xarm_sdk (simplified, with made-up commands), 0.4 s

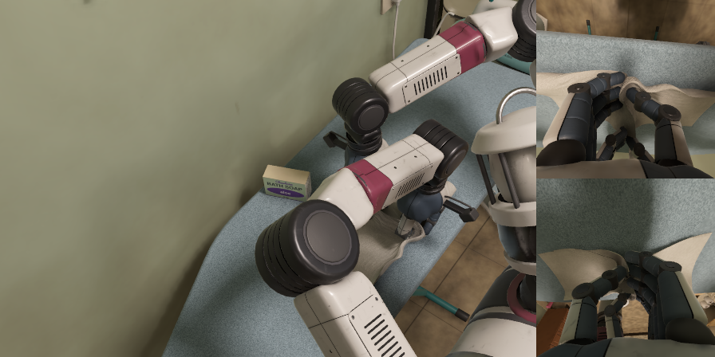R 550 -138 931, -11 -2 -99, 0 -100 2, 1, tips 0 -8 142, 23 8 145, 0 11 146, -23 8 145. L 464 -146 905, 10 -2 -99, 0 100 -2, 3, tips 0 10 142, 23 -10 145, 0 -11 145, -23 -10 145. Camera 191 434 1796, 49 -43 -76, -75 -65 -11
right.set_servo_cartesian([549.5, -137.6, 931.4, 178.8, 6.6, 0.0])
right.set_gripper_position(8)
right.move_thumb(0.0, -7.8, 142.3)
right.move_index(23.0, 8.1, 144.6)
right.move_middle(0.0, 11.1, 145.9)
right.move_ring(-23.0, 7.9, 145.1)
left.set_servo_cartesian([464.4, -146.3, 904.5, -178.7, 5.9, 180.0])
left.set_gripper_position(23)
left.move_thumb(0.0, 9.7, 142.3)
left.move_index(23.0, -10.0, 144.6)
left.move_middle(0.0, -11.4, 145.0)
left.move_ring(-23.0, -9.7, 144.6)

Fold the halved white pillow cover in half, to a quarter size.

right.set_servo_cartesian([549.6, -137.6, 931.3, 178.8, 6.6, 0.0])
right.set_gripper_position(0)
right.move_thumb(0.0, -6.1, 141.3)
right.move_index(23.0, 8.0, 144.7)
right.move_middle(0.0, 8.8, 145.3)
right.move_ring(-23.0, 7.7, 145.1)
left.set_servo_cartesian([463.3, -142.1, 916.6, -178.7, 5.9, 180.0])
left.set_gripper_position(0)
left.move_thumb(0.0, 4.1, 140.4)
left.move_index(23.0, -8.4, 144.1)
left.move_middle(0.0, -7.3, 144.0)
left.move_ring(-23.0, -6.6, 144.7)
